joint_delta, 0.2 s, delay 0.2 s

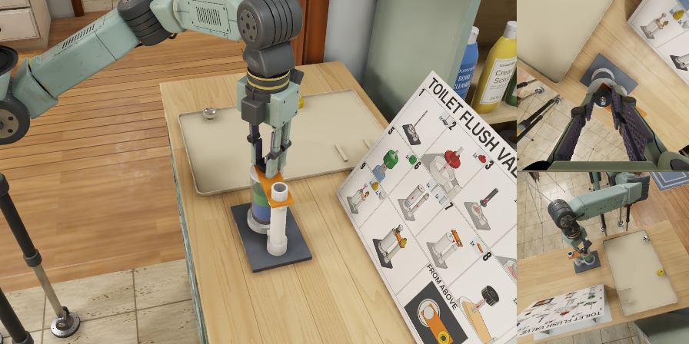R joints -6 117 82 71 66 105 -109, 693 -315 1026, 0 0 -100, 62 -78 0, 28. Torso joints 578. Base. Camera 513 -931 1565, 19 72 -66, 97 -25 1

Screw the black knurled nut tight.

R509460447497553538994494 B500500500
